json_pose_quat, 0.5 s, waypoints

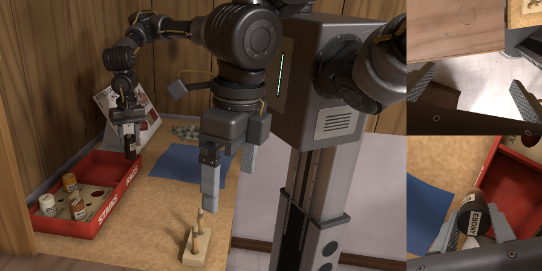R 397 -387 174, 0 0 -100, 100 7 0, 41. L 371 310 419, 0 0 -100, -81 -59 0, 110. Base. Camera 572 669 683, -36 -83 -42, -92 38 3
{"right": {"position": [0.397, -0.387, 0.174], "rotation": [0.001, -0.681, -0.733, 0.002], "gripper": 0.041}, "left": {"position": [0.371, 0.310, 0.419], "rotation": [0.002, -0.892, 0.452, 0.000], "gripper": 0.110}, "base": [0.000, 0.000, 0.000]}

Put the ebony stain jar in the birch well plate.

{"right": {"position": [0.515, -0.305, 0.160], "rotation": [-0.001, -0.759, -0.651, 0.000], "gripper": 0.031}, "left": {"position": [0.370, 0.310, 0.419]}}
